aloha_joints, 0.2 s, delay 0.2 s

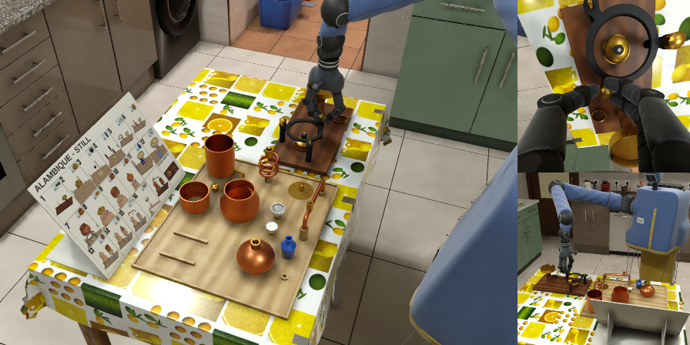R joints 113 43 -119 108 -73 11 142, 743 -271 111, 0 0 -100, 98 18 0, 12, tips 0 -19 176, 15 9 174, -15 21 178. Torso joints 581. Base. Camera -27 792 1046, 52 -53 -67, -71 -71 0
[1.966, 0.744, -2.069, 1.879, -1.272, 0.200, 2.479, 0.08, 0.000, -0.019, 0.176, 0.015, 0.009, 0.174, -0.015, 0.021, 0.178, 0.581, 0.000, 0.000, 0.000]

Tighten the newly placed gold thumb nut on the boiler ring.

[1.968, 0.745, -2.070, 1.878, -1.275, 0.200, 2.480, 0.17, 0.000, -0.024, 0.176, 0.015, 0.026, 0.178, -0.015, 0.023, 0.178, 0.581, 0.000, 0.000, 0.000]
